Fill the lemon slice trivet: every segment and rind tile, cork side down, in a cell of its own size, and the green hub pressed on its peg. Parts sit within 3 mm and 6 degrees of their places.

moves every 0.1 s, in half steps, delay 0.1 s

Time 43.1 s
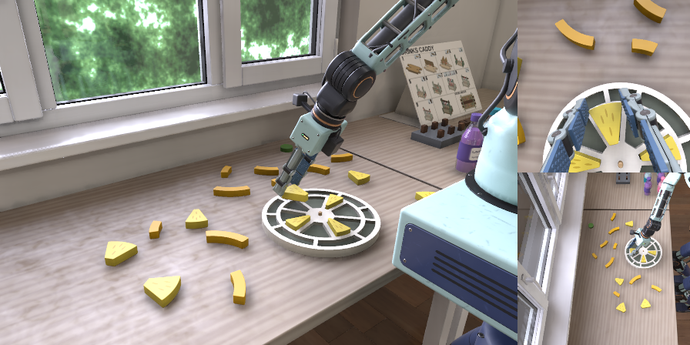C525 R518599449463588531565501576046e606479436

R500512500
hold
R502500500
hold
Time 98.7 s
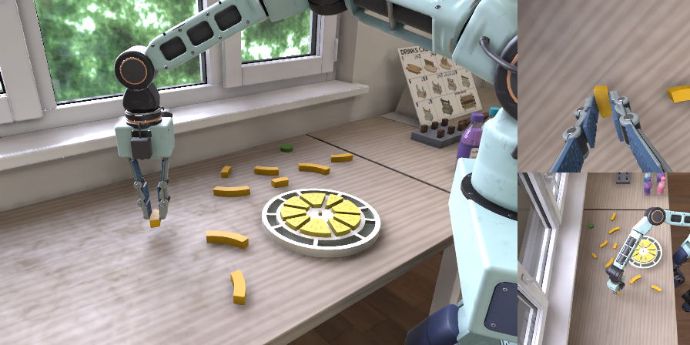C525 R448598427499600504600501502019e528495424

R583476507499494499500
R592490507499494499500
R592496507499492499500
R592500507499490499500
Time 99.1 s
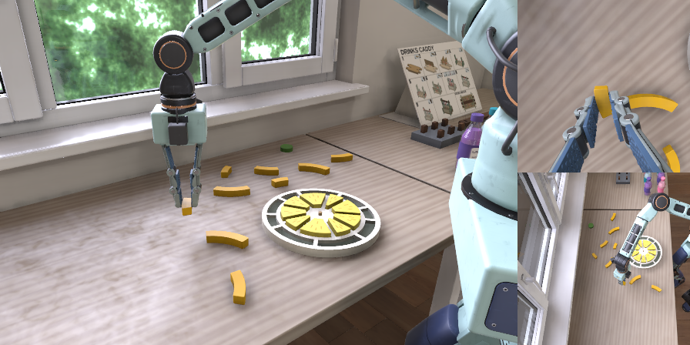C525 R466594428499600504600501507019e542484429

R592500510499492499500
R592500510499492499500
R592498507499492499500
R589498507500494497500
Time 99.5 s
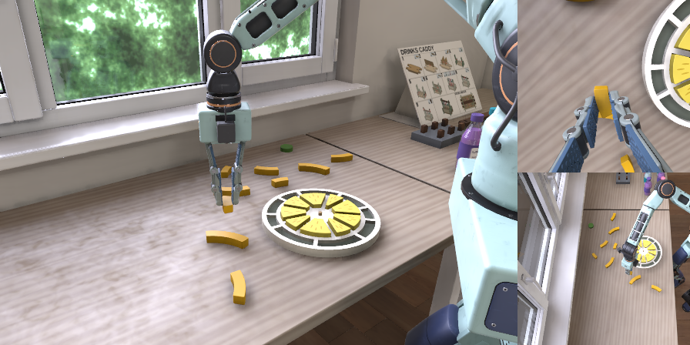C525 R487594430498600503599501514019e558477431

R582500505500494497500
R573506505
R561512503499496499500
R539520504
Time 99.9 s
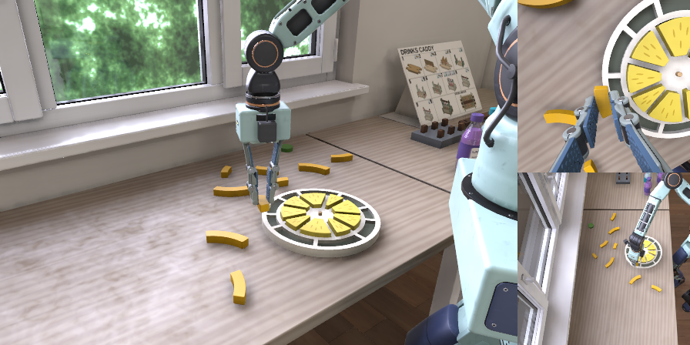C525 R504594432499600504598500517019e572471431

R517524501
R506522500
R501516499
R499512499
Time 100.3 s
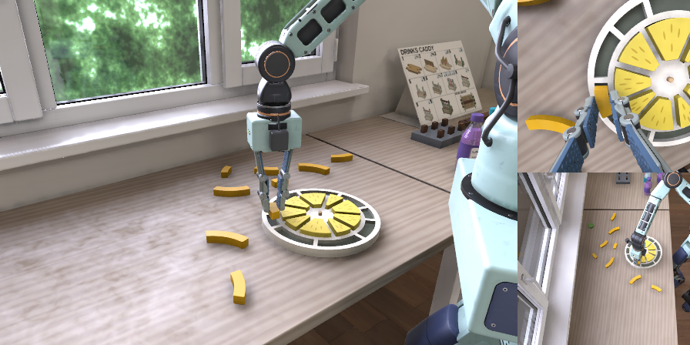C525 R508599432500600503598500518019e574472432

R499510499
R500508500
R500506500
R500504500
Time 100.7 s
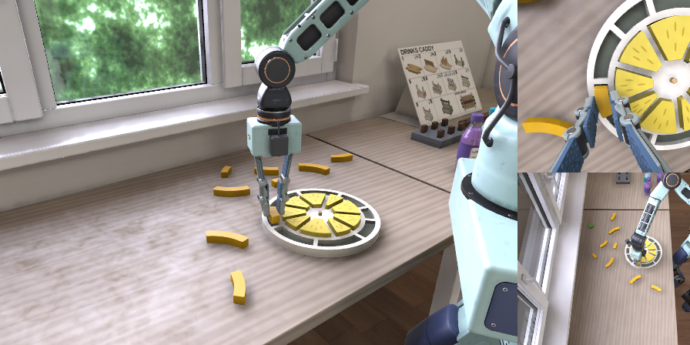C525 R508601432499600503598500518019e573474432

hold
hold
R500500500501500501500
R500502500
R501504499
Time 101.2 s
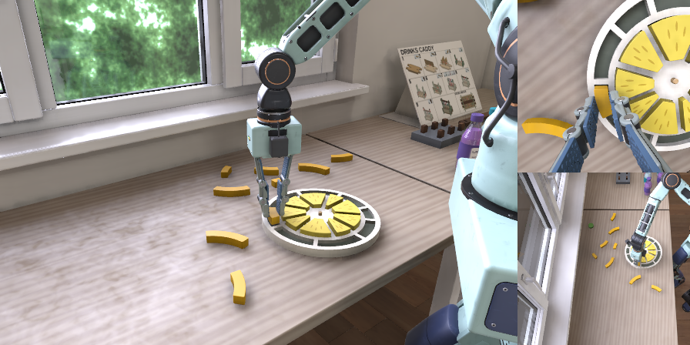C525 R507601432499600504598500518019e573474432

R500504500
hold
R500502500
hold
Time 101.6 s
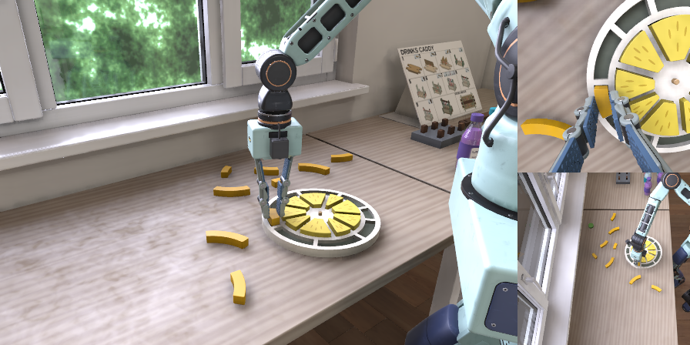C525 R508602432499600504598500518019e573474433

hold
hold
R500500500500500500515
hold
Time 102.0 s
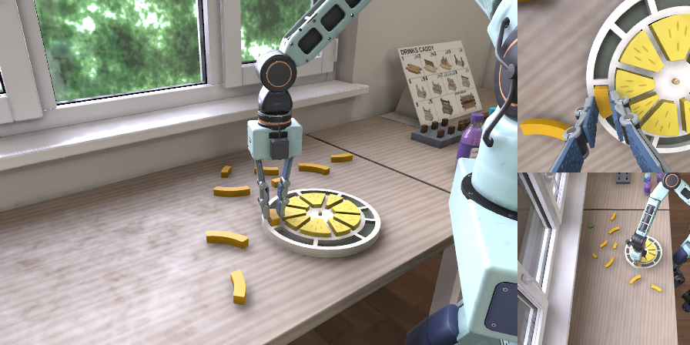C525 R508602432499600504598500518020e573474433

hold
hold
hold
hold
R499482499
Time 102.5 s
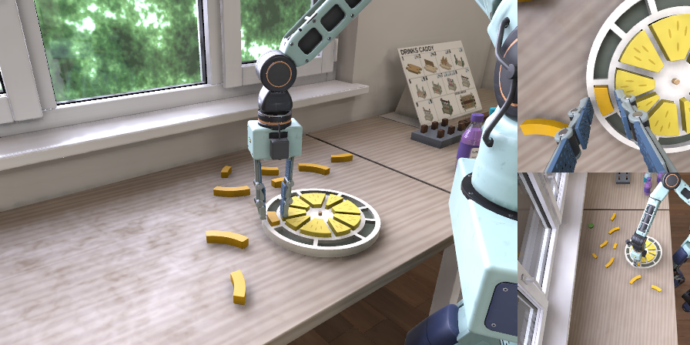C525 R508602432499600504598500518034e573474433

R497464494
R492458477
R486466456499502499500
R478480433
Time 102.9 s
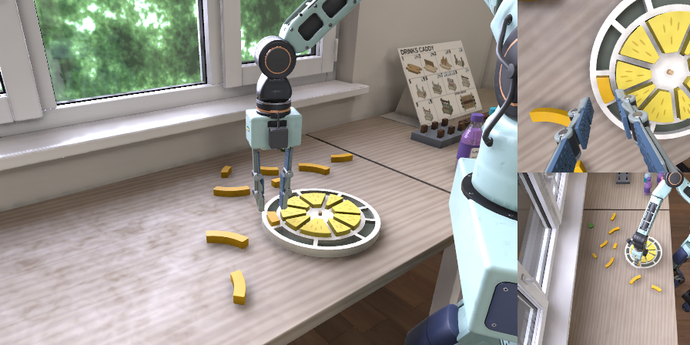C525 R506595428499600504598501518034e574470430

R473494419500502500500
R471504414500504500500
R471508414
R471506414499504501500
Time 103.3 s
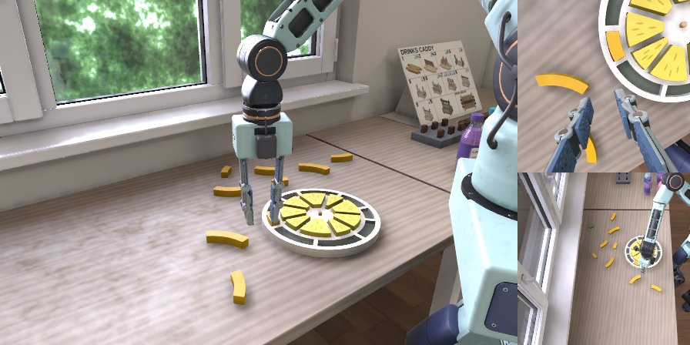C525 R501594411499600504599500516034e565466426

R473504416499504501500
R476504419
R475508421499502499500
R478518433
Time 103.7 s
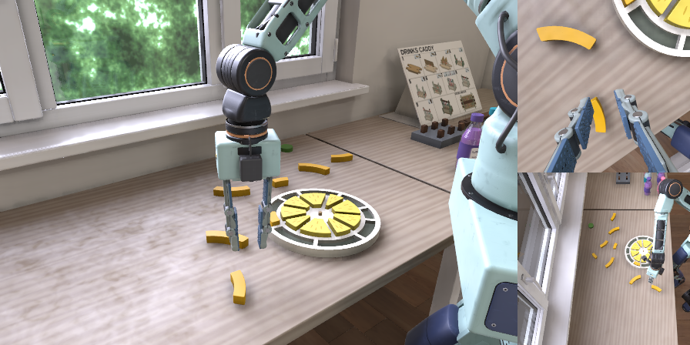C525 R495595392499600504599500514034e553465422

R483528450499502501500
R491530470
R498530489
R502528496e490530515
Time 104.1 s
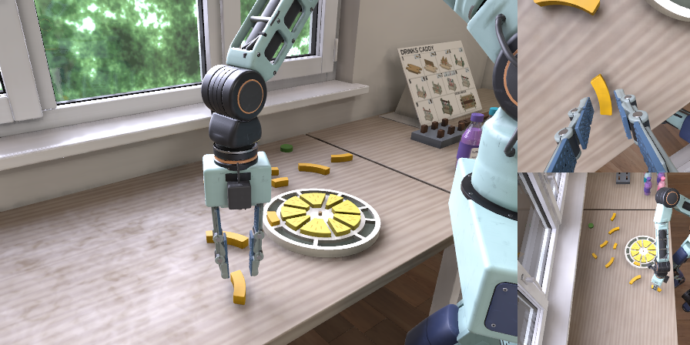C525 R492601383499600504599500513034e542468419

R501524499
R500516500e495520513
R499512501
hold
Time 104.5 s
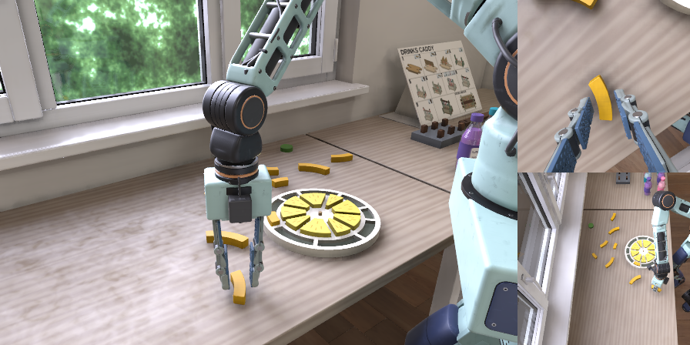C525 R492606382499600503599500513034e540473421

hold
hold
R500502500e501508504
R500502500500500500479e504514510
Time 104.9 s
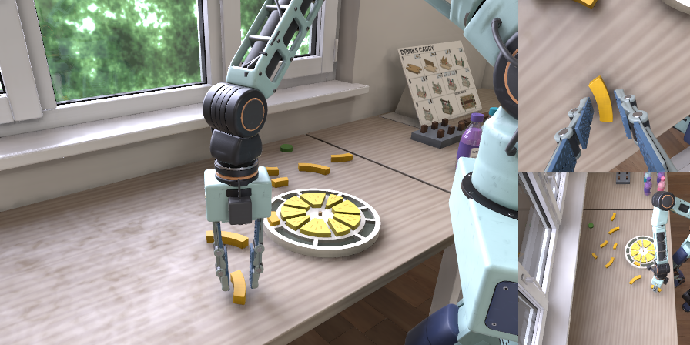C525 R492606383499600503599501513034e540474422

hold
hold
hold
hold
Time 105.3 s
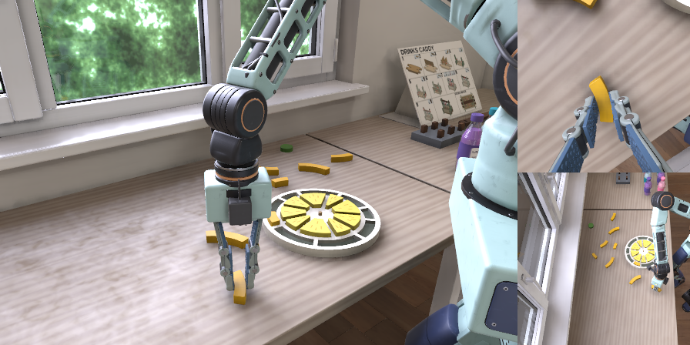C525 R492607382499600503599501512020e540476423

hold
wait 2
R499482501
R500462503
R510446510500498500500
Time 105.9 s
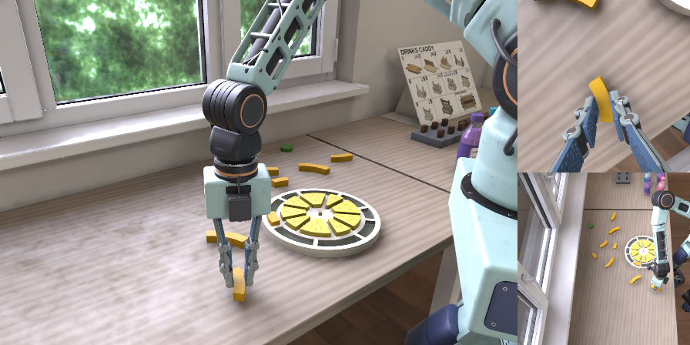C525 R492604383499600503599501513020e541475423

R521444522501494499500
R540456539499490499500
R558476555499490499500
R566492567500488500500
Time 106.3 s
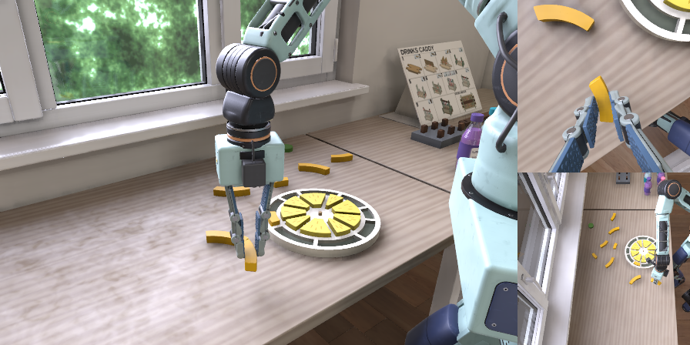C525 R498593389499600503598501518020e552467423

R562500568500486500500
R560500570500484497500
R560498570501484499500
R564498571501484499500
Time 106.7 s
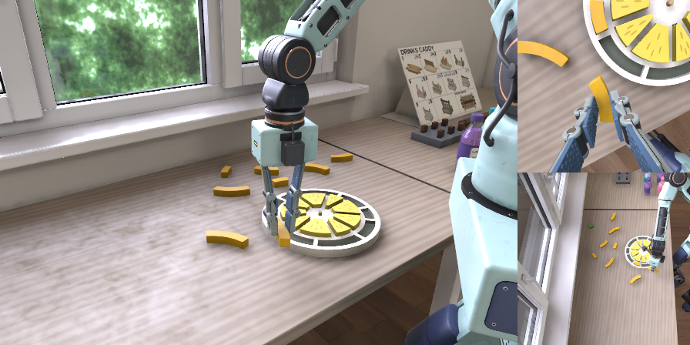C525 R512593405498600503596501529020e571464426

R564500571501484499500
R562502571501482499500
R560502570501482499500
R562502568500484500500
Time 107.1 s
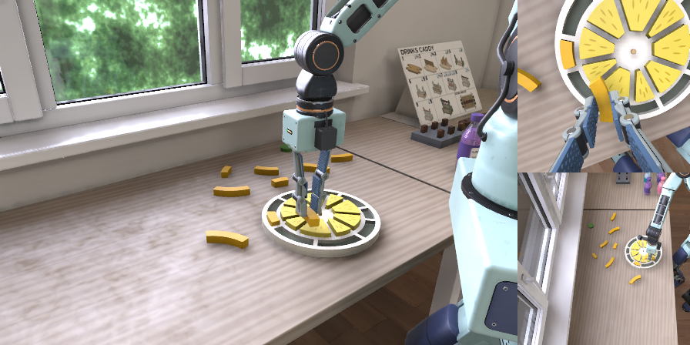C525 R528593422498600503590501543020e593465426

R564502568500484500500
R564500571501486499500
R563500570501486499500
R563500570501486499500
